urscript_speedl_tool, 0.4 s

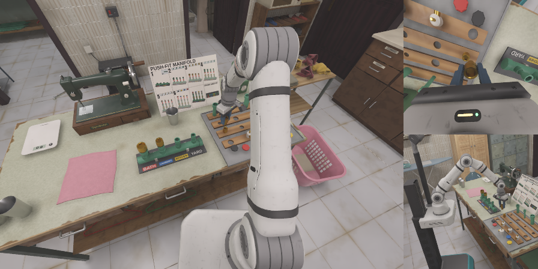R 122 665 621, 1 100 1, -71 1 -70, 31. Camera 805, 0 78 62, 100 0 0

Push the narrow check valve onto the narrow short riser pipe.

speedl(in_tool([-0.082, 0.206, -0.041, 0.00, 0.00, 0.00]), a=5)
rq_move(205)
